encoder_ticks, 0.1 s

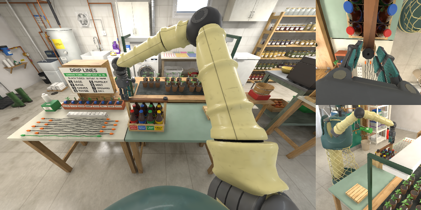R joints 130 21 40 88 -48 -64 -8, 823 -115 1078, 0 0 -100, -75 66 0, 41. Torso joints 654. Base. Camera 128 -38 1515, 70 -34 -62, -44 -90 0
3522,2283,2500,3054,1506,1316,1960,41,654,0,0,2048

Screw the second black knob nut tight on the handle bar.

3491,2314,2557,3055,1449,1283,1678,41,655,0,0,2048
